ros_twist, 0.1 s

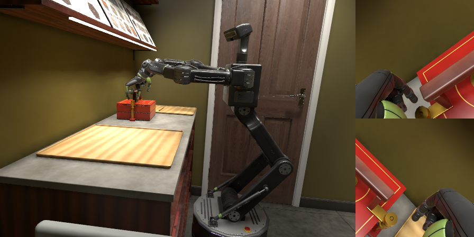R 667 -217 1032, 0 0 -100, 98 19 0, 22, tips 15 21 124, 16 73 125, 6 43 74, -10 40 66, -21 39 59. L 675 60 1008, 0 0 -100, -100 -2 0, 23, tips 15 -20 125, 15 -73 125, 6 -44 74, -10 -40 66, -21 -39 60. Base. Camera 289 1425 1196, 7 -97 -22, -100 -8 4

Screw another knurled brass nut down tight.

right_twist: {linear: {x: 0.000, y: 0.000, z: 0.000}, angular: {x: 0.00, y: 0.00, z: 0.00}}
right_gripper: {position: 0.022}
right_thumb: {thumb_x: 0.000, thumb_y: 0.000, thumb_z: 0.000}
right_index: {index_x: 0.000, index_y: 0.000, index_z: 0.000}
right_middle: {middle_x: 0.000, middle_y: 0.000, middle_z: 0.000}
right_ring: {ring_x: 0.000, ring_y: 0.000, ring_z: 0.000}
right_little: {little_x: 0.000, little_y: 0.000, little_z: 0.000}
left_twist: {linear: {x: -0.002, y: -0.003, z: -0.022}, angular: {x: 0.00, y: 0.00, z: 0.00}}
left_gripper: {position: 0.023}
left_thumb: {thumb_x: 0.000, thumb_y: 0.000, thumb_z: 0.000}
left_index: {index_x: 0.000, index_y: 0.000, index_z: 0.000}
left_middle: {middle_x: 0.000, middle_y: 0.000, middle_z: 0.000}
left_ring: {ring_x: 0.000, ring_y: 0.000, ring_z: 0.000}
left_little: {little_x: 0.000, little_y: 0.000, little_z: 0.000}
cmd_vel: {linear: {x: 0.000, y: 0.000}, angular: {z: 0.00}}
